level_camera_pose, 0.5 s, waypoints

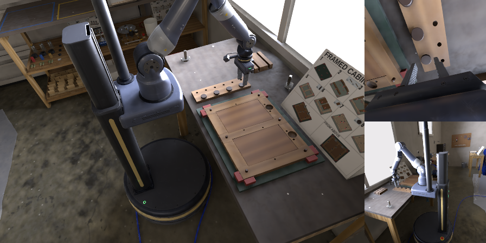R 225 791 974, 0 100 -1, -31 1 95, 46. Base. Camera 846, -8 74 67, 99 10 0
R556698494500600499469501595046 B500500500

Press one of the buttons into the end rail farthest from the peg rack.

R556699494501600499469501595046
